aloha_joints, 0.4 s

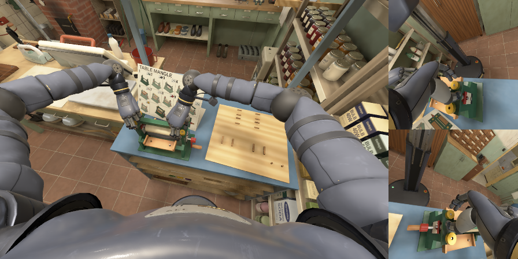R joints 74 7 -90 73 112 -79 -86, 427 77 221, 0 0 -100, -85 53 0, 35, tips 15 21 124, 24 72 126, 7 71 125, -10 40 66, -21 39 60. L joints 80 50 -98 78 116 -96 -128, 462 307 222, 0 0 -100, 91 42 0, 35, tips 15 -22 124, 24 -72 125, 6 -72 125, -10 -40 66, -21 -39 59. Torso joints 910. Base. Camera 120 5 747, 52 3 -85, 6 -100 0
[1.391, 0.870, -1.704, 1.368, 2.020, -1.682, -2.237, 0.37, 0.015, -0.022, 0.124, 0.024, -0.072, 0.125, 0.006, -0.072, 0.125, -0.010, -0.040, 0.066, -0.021, -0.039, 0.059, 1.284, 0.115, -1.572, 1.279, 1.954, -1.377, -1.508, 0.37, 0.015, 0.021, 0.124, 0.024, 0.072, 0.126, 0.007, 0.071, 0.125, -0.010, 0.040, 0.066, -0.021, 0.039, 0.060, 0.910, 0.000, 0.000, 0.000]

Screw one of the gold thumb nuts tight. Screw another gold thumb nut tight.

[1.348, 1.041, -1.667, 1.470, 2.148, -1.365, -1.803, 0.37, 0.014, -0.021, 0.124, 0.024, -0.072, 0.125, 0.006, -0.072, 0.125, -0.010, -0.040, 0.065, -0.021, -0.039, 0.059, 1.306, -0.052, -1.606, 1.071, 1.943, -1.661, -1.940, 0.37, 0.015, 0.021, 0.125, 0.024, 0.072, 0.126, 0.007, 0.071, 0.125, -0.010, 0.040, 0.066, -0.021, 0.039, 0.060, 0.911, 0.000, 0.000, 0.000]
